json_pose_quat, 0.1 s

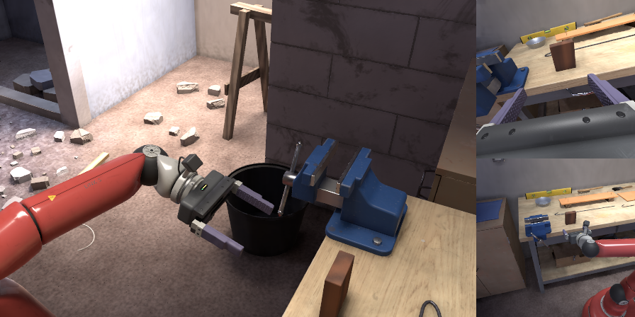R 270 -278 956, 0 -96 -27, -100 0 0, 110. Camera -283 -543 1518, 73 39 -56, 47 -88 1
{"arm": {"position": [0.270, -0.278, 0.956], "rotation": [0.428, 0.561, -0.564, 0.428], "gripper": 0.110}}

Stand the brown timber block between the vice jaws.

{"arm": {"position": [0.256, -0.321, 0.963], "rotation": [0.424, 0.565, -0.566, 0.425]}}
